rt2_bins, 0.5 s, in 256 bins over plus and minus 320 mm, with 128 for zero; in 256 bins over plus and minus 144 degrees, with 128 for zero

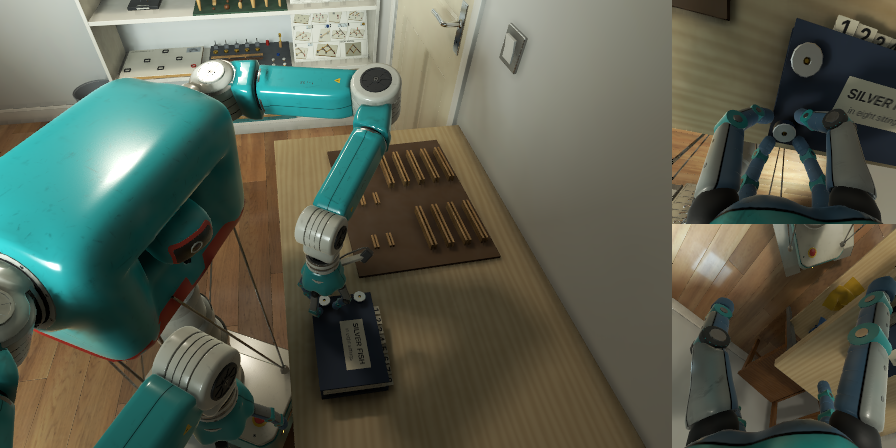R 321 -240 899, -1 -2 -100, 88 48 -2, 126, tips 0 -72 123, 95 0 110, 0 72 123, -95 0 110. L 351 57 818, 0 0 -100, 100 -7 0, 34, tips 0 24 123, 24 0 123, 0 -24 123, -24 0 123. Base. Camera 526 -369 1549, -22 64 -74, 94 33 0

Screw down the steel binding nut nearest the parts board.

0 128 128 128 128 128 128 0 128 128 128 128 128 128 128 128 128 128 128 128 128 128 128 128 128 186 183 128 128 128 128 128 128 128 128 128 128 128 128 128 128 128
